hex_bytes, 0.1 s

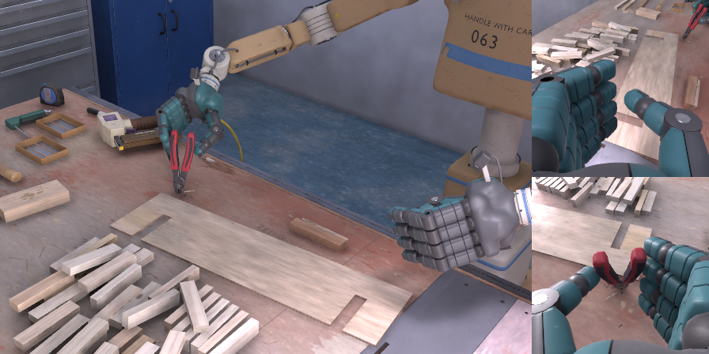R -179 767 1480, -24 50 -84, -96 0 27, 54, tips 0 -41 180, 43 39 183, 14 39 183, -14 39 183, -43 39 183. L 273 654 969, -89 39 22, 24 0 97, 9, tips 0 19 181, 43 -16 184, 14 -16 184, -14 -16 184, -43 -16 184. Camera 886, 1 50 87, 100 -3 0

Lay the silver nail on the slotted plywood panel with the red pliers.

7F18017E2800800800C02800800800800800800800800800800800800800800800800800800800800800F12800800800800800800800800800800800800800800800
